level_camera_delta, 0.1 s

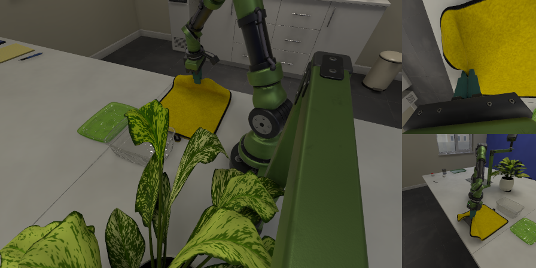R -13 456 772, 8 97 22, -36 23 -90, 5. Camera 548, 0 71 70, 100 0 0

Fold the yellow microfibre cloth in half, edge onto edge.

R481504454509501496495
